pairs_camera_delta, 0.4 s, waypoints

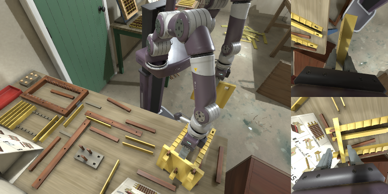R 167 223 625, -14 77 62, 60 -44 67, 49. L 386 -64 856, -7 74 67, 37 -60 70, 22. Base. Camera 845, 2 -66 -75

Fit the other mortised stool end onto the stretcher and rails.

R: position x=-13 y=+77 z=+65 rotation rx=+0.0 ry=-0.4 rz=+0.4 | L: position x=-1 y=-1 z=+0 rotation rx=-0.1 ry=+0.1 rz=+0.0 grip=-22 | base forward=+0 left=+0 turn_left=+0.0
